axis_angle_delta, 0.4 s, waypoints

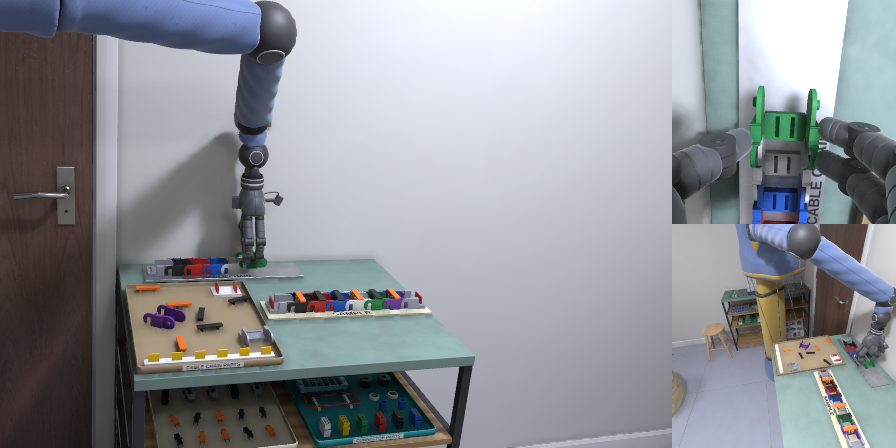R 874 -252 60, 2 -1 -100, -64 -76 0, 52, tips 0 -37 176, 15 37 178, -15 37 178. Base. Camera -617 -1372 717, 83 48 -29, 52 -85 10

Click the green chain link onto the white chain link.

position: -0.1 -0.2 -1.6; rotation: -0.96 0.25 -0.14 0.4; gripper: 3.8; thumb: 0.0 1.2 -0.3; index: 0.0 -1.0 -0.2; middle: 0.0 -1.0 -0.2
base: 0.0 0.0 0.0
